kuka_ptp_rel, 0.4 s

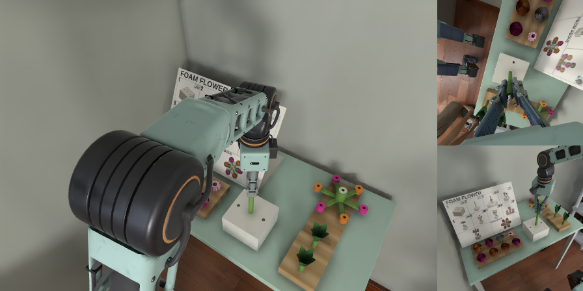R joints 4 16 14 103 -4 61 68, 477 65 201, -1 0 -100, 83 56 0, 12. Torso joints 230. Base. Camera 84 -157 842, 53 43 -73, 58 -81 -6

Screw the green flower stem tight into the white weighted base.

PTP_REL {A1 -6.36, A2 -0.52, A3 -7.54, A4 0.15, A5 2.37, A6 -0.23, A7 45.12}
GRIP(0.0)
